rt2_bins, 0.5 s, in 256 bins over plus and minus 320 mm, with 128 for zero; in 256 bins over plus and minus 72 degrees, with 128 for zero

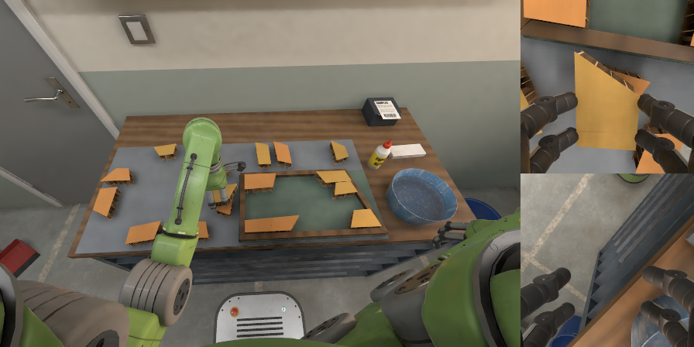R 229 -528 109, 0 0 -100, 75 66 0, 64, tips 18 -40 147, 18 40 147, -18 40 147, -18 -40 146. L 439 111 99, 0 2 -100, -99 -13 0, 52, tips 18 34 146, 18 -34 146, -18 -35 146, -18 35 146. Base. Head -3 56. Camera 102 -4 704, 56 -2 -83, -5 -100 0

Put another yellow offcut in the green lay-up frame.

0 128 128 128 128 128 128 126 128 128 128 128 128 128 128 128 128 128 128 128 129 89 128 128 128 122 180 128 128 128 128 128 128 128 128 128 128 128 128 128 128 128 128 128
